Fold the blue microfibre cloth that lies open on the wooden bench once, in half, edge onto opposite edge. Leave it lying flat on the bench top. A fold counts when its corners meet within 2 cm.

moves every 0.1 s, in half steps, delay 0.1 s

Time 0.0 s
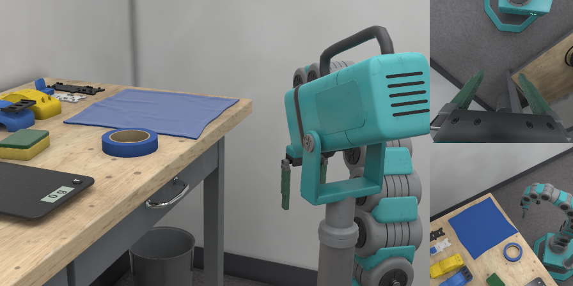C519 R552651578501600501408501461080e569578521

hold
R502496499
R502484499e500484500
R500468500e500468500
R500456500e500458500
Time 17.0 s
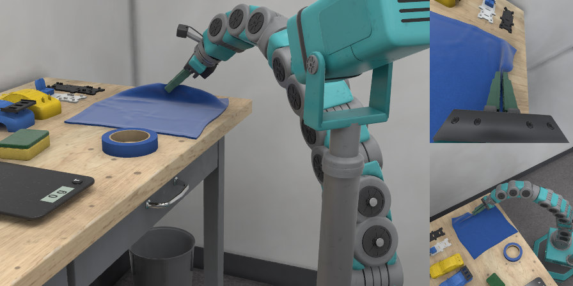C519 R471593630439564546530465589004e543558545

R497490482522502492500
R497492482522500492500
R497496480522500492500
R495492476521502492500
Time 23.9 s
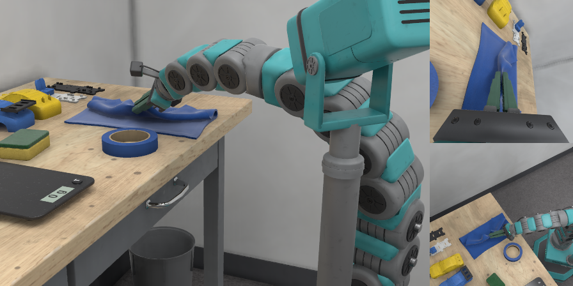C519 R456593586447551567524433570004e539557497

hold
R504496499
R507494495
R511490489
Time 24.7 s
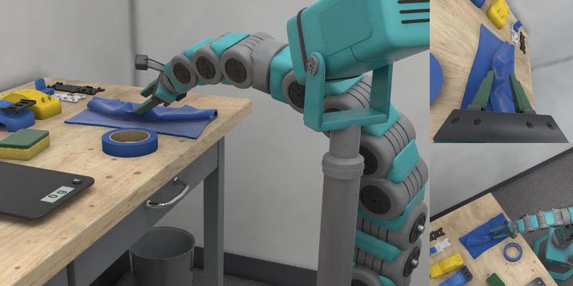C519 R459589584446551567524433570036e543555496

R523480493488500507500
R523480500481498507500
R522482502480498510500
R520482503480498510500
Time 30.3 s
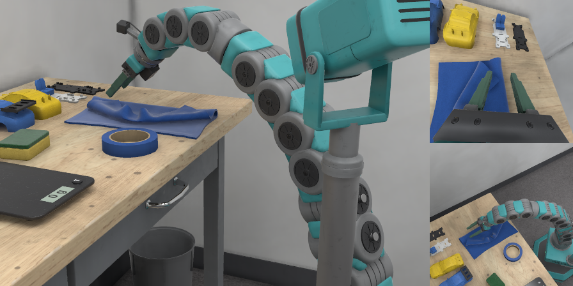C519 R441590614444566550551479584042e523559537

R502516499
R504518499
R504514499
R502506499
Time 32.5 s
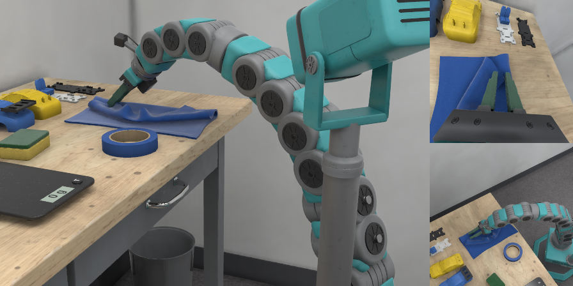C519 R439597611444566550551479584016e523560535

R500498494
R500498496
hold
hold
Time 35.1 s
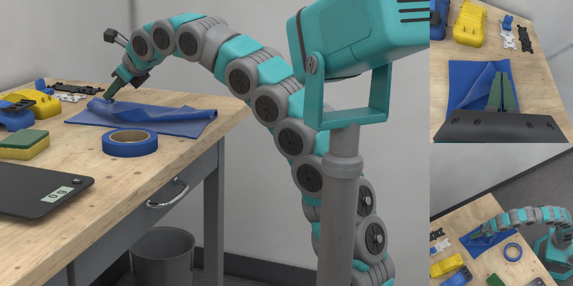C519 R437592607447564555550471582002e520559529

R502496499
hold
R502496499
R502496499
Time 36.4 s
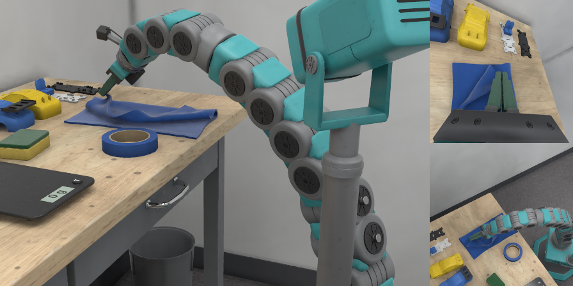C519 R434589605448563558547463581002e518559527

R490488485511496494500
R485490484512496493500
R482490481513496495500
R483492479511496496500
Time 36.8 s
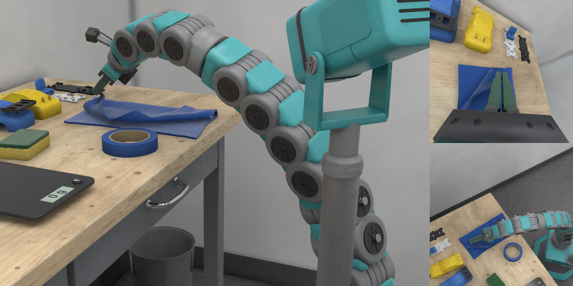C519 R431587602450560562542454578002e514560523

R485492478511496494500
R481494479512494493500
R481496477511494496500
R483498477509496496500
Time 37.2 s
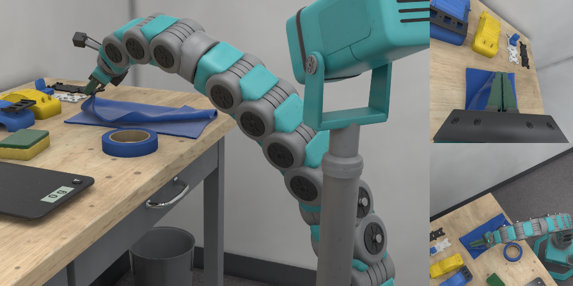C519 R426586597450557565537446575002e511561518

R483502479509496496500
R481508479509496496500
R484510480507496497500
R487514482505496496500
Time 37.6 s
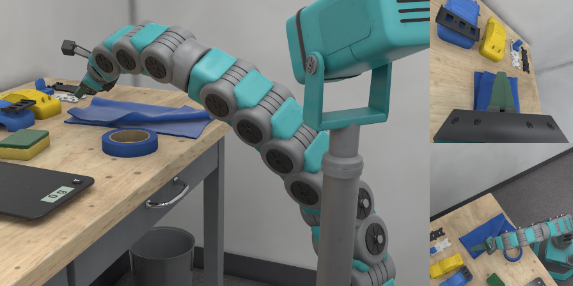C519 R422587593450554568533439572000e509563513

R488516481503496497500
R489516483504496499500
R490514485
R488512485e496502495
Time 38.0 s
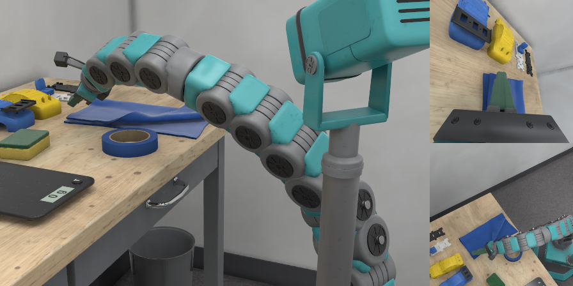C519 R419591589449553568530437571000e507565510

R491512486498498501500
R493516488
R498512494500498500500
R498512494
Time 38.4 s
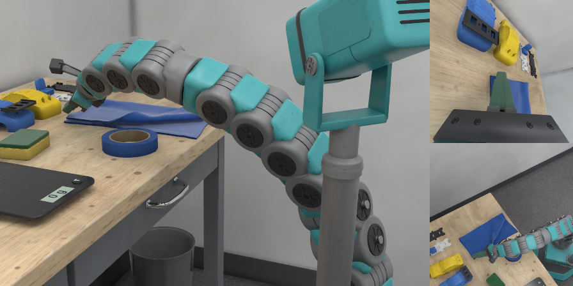C519 R416594587448553567529437572000e507565509

R500506496
hold
hold
hold
R503494503500500500510
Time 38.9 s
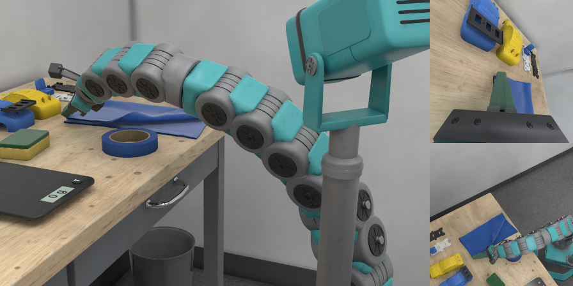C519 R416596586448553567529437572000e506566508

R504492505500500500520
R507490506
R508488505500500500530
R510484503
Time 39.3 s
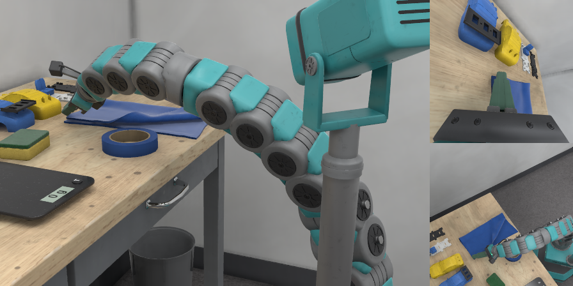C519 R416595587448553567529437572000e507565509

R513480499500500500530
R515474494
R517470489501500502514
R524474484495498504500
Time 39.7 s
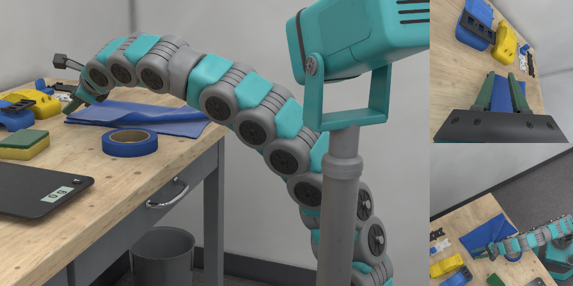C519 R419591587448553567529437572035e508563510

R532478484487498505500
R536480487485498506500
R536482487485496506500
R536484488485496506500
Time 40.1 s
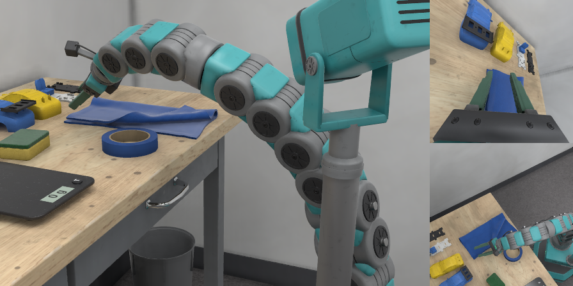C519 R424586584445556562530444577040e515559509

R535484491483496506505
R535486495482496504500
R534488500484498504500
R532488505487498505500
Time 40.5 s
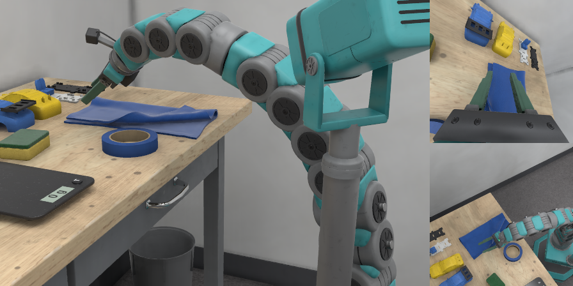C519 R432584582440560553529455584040e525555513

R533488507489496504505
R535488508489496504505
R534488506489498504505
R535488508486498503500
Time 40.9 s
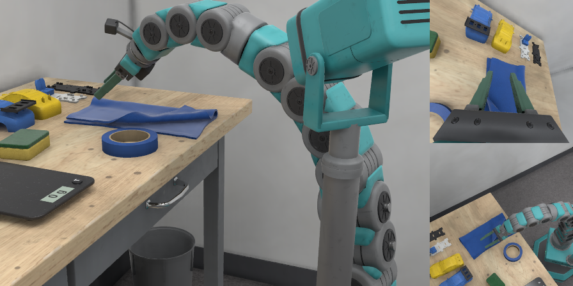C519 R439582584437563546529464589043e533553518

R535488508486498503497
R534490511489498504500
R535492508489498504500
R538492509488496502500
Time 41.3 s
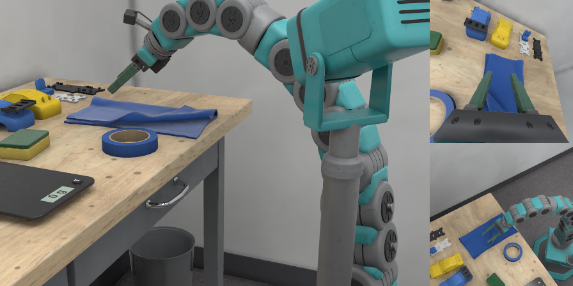C519 R446579586434565539528473592042e539551523

R538494511488496502500
R537494512486498503500
R537492514486498503500
R539494513488498502500
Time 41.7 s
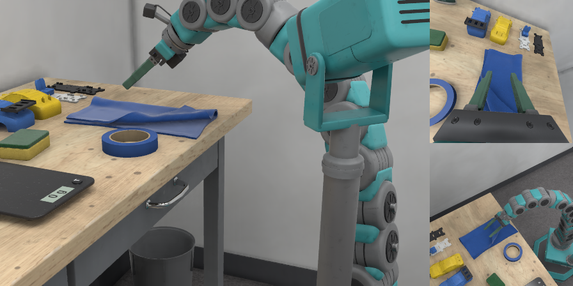C519 R454578588432566531527483595042e546551528

R537494512489498504500
R522494507
hold
hold
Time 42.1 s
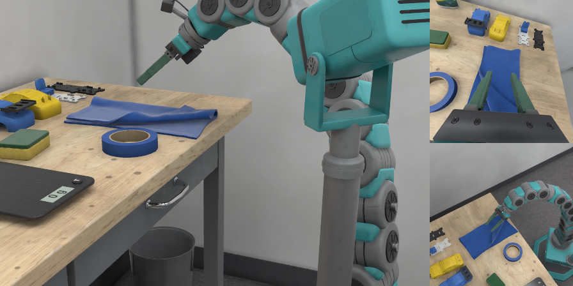C519 R460577590430567525525491596042e552552533

R504498499
hold
hold
R504500499
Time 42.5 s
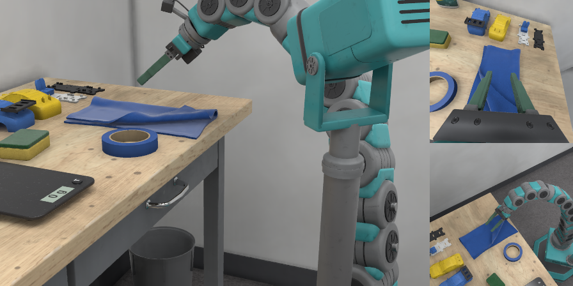C519 R460577590430567525525491596042e552552533

hold
hold
hold
R512498504500498500500
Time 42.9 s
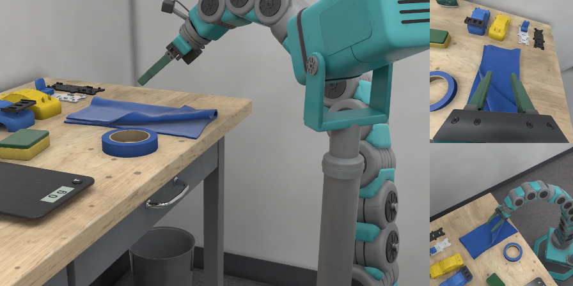C519 R461578590430567525525491596042e552552533

R522498507499496498504
R527500509501494497500
R529504508503494497500
R532506511502494495500
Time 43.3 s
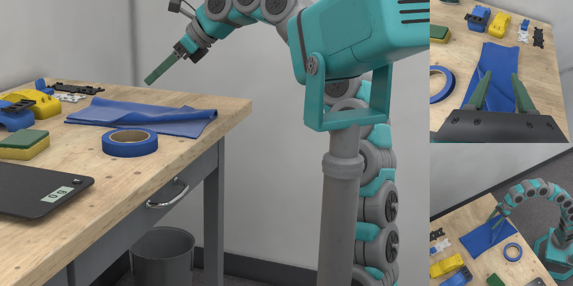C519 R465578592430568523522490597046e554552535

R533508513500492496500
R532512516500492496500
R533514513502492495500
R532514511502492495500
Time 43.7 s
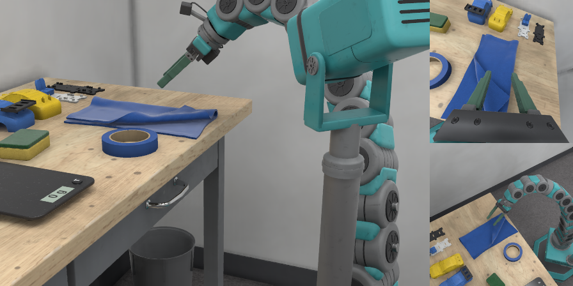C519 R471580595431570520516488598046e558553538

R530514512502492495500
R526516514502492495500
R524516512502492495500
R521518511503492497500
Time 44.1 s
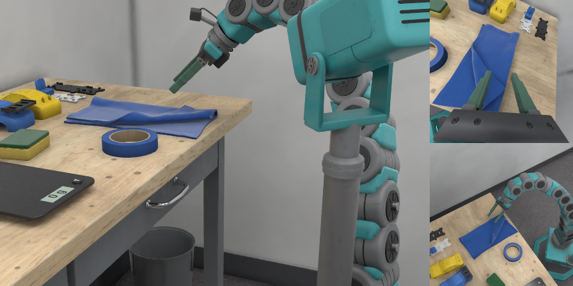C519 R477584598432572517510486599046e561554541

R521520509501494497500
R518518508500496496500
R513516506501496497500
R507508502
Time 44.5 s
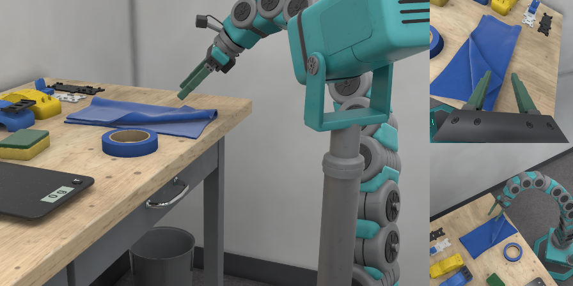C519 R481589600434573515505485599046e563556543

R506500500500498500500
hold
hold
R501498497
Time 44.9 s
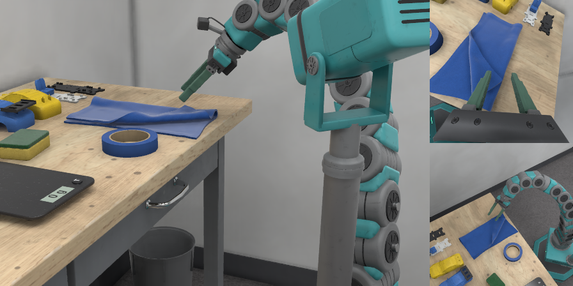C519 R481590601434573514504485599046e564556544

hold
R501498497
R499498498
hold
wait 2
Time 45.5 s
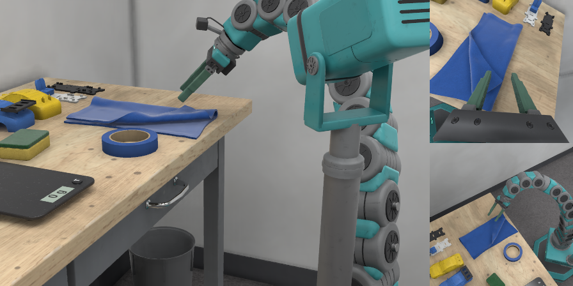C519 R481590601434573514504485599046e563556544

R502506499
R503512501
R503514501
R502514499
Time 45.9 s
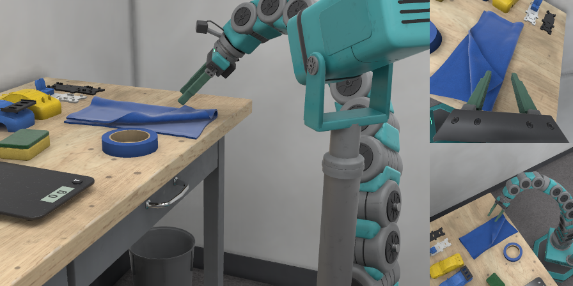C519 R481592601434574514503485599046e564557544

R504514499
R504514499
R503512497
R501510497
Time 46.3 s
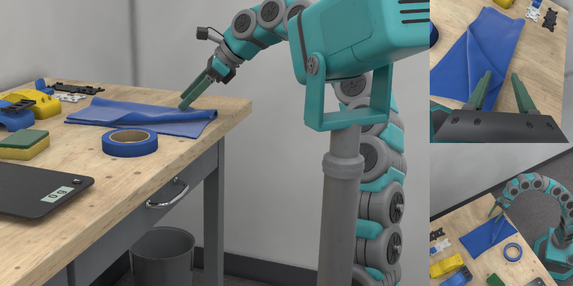C519 R481595601433573514504485599046e565558544

R502506499
R503502501
hold
hold
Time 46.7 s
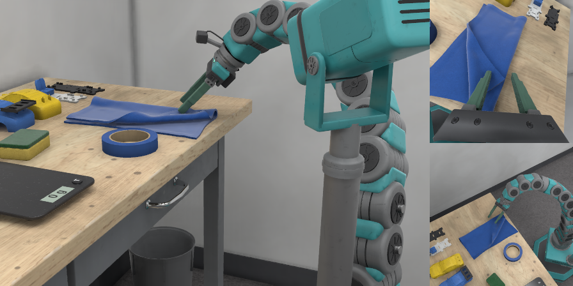C519 R481597601434573514503485599046e566558544

R504498499
hold
R502498499
hold
R501498497500500500496
hold
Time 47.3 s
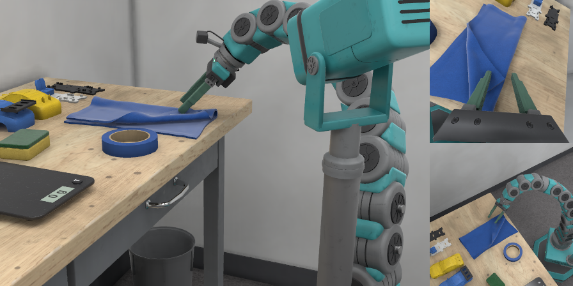C519 R481597601434573514504485599046e566558544

R502500495502500499492
R502500495
R502498495500500500496
R502498495
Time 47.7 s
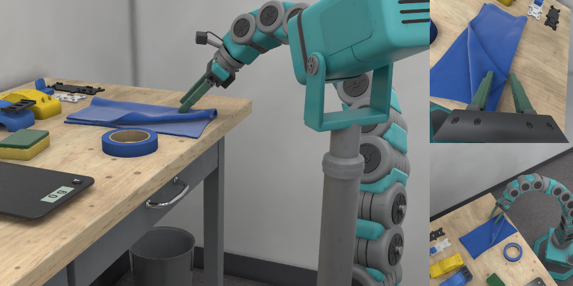C519 R481597600434574514503484599034e566558544

R502498493500500500493
R502498493
R502500495500500500497
R502500495
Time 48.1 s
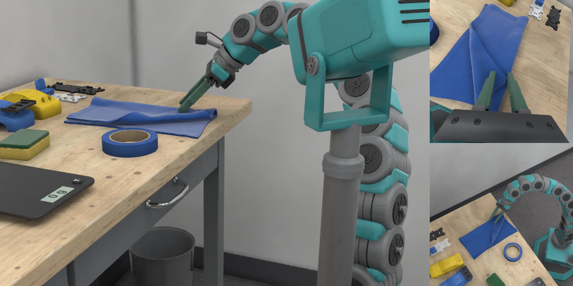C519 R481597599434574514503484599024e566558543

R502498495500500500497
R502498493
R502500493500500500495
R502500495
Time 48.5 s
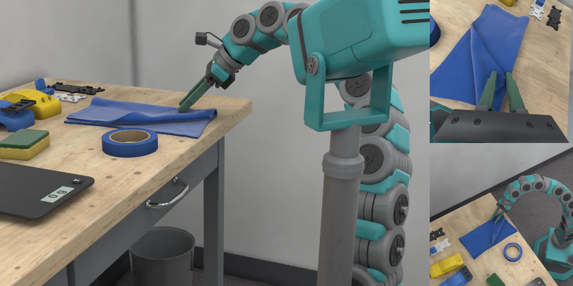C519 R480597598434574514504484599017e566557542

R502500495
hold
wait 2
R502500499500500500505
hold
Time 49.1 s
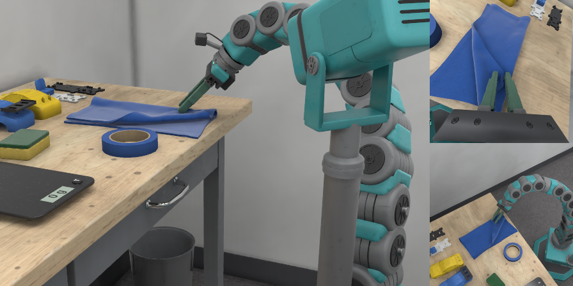C519 R480598597434574514504484599016e567557542

hold
R502500499500500500495
hold
hold
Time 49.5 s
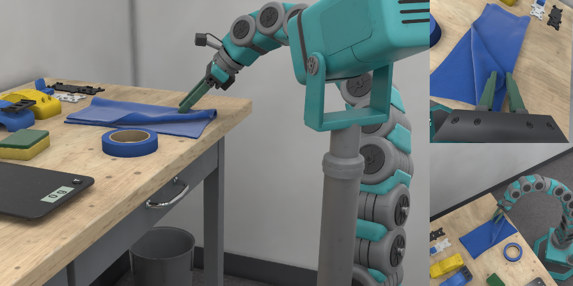C519 R480598597434574514504484599021e567557542

hold
hold
hold
R504496499500500500494
R504494499
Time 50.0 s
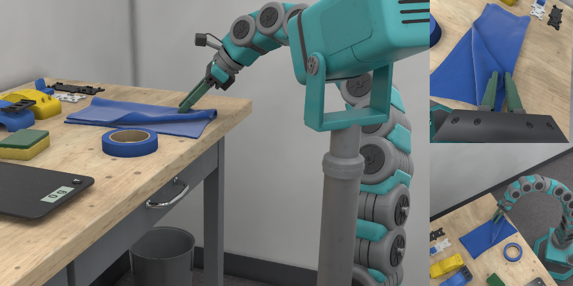C519 R480598597434574514504484599016e567557542

R504494499500500500497
R501494497
R501492497
hold
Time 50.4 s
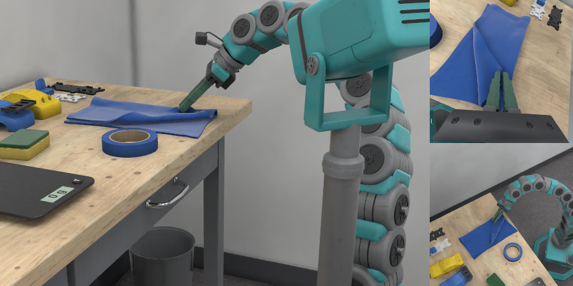C519 R481597597434574514504485599006e566557542

R504496499501500502500
hold
hold
hold
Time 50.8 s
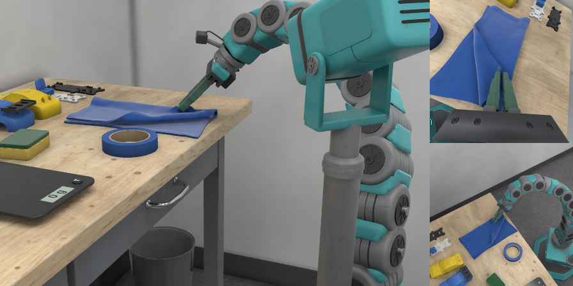C519 R481596597434574514504484599006e567557541

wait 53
R502496499
hold
hold
R501494497
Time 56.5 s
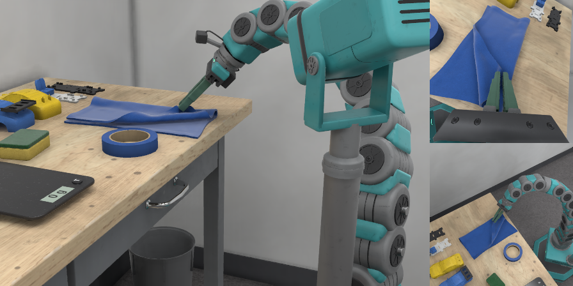C519 R481596597434574514504484599006e567557541

R503492497
R502490495504500500500
R502486495508500499500
R502484493508500499500
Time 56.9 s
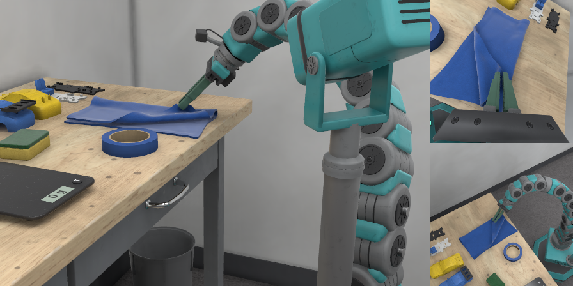C519 R481595596434573516504482598006e567556540

R501486491509500501500
R502486489511500500500
R502488489513500499500
R502492493
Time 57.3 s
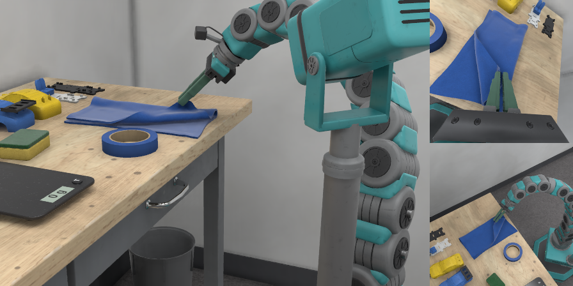C519 R481592594434572521503475597005e567555536

hold
hold
hold
hold
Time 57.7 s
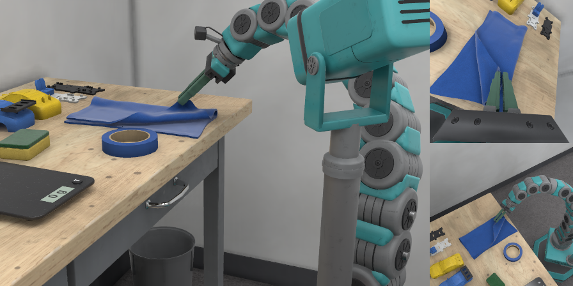C519 R481591594434572523504473596005e568554534

hold
hold
hold
R504494494504500500500
R504490488506498500500
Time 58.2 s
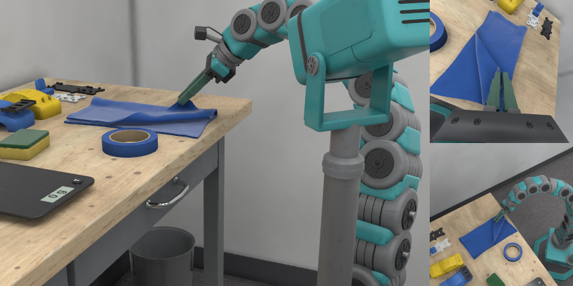C519 R481591594434572523504473596005e568554534

R504490483506496500500
R504492483508496499500
R506490481508498499500
R507490480509498501500
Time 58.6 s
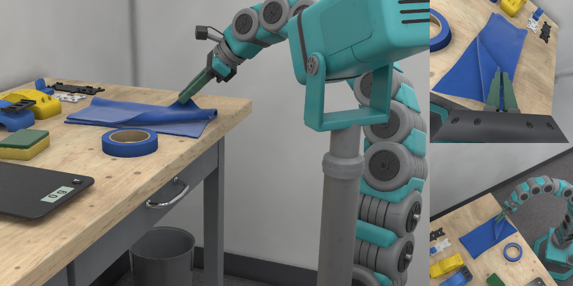C519 R481589591434571525502467595005e570553530

R507492478511496500500
R507492478511496500500
R506492476511496500500
R507494474511494500500
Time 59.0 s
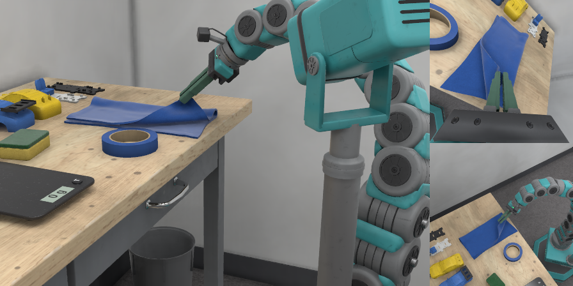C519 R482588587433568530500460592005e573552524

R507496474511492500500
R505496474511492500500
R506496472511492500500
R508498469511492500500e526504479
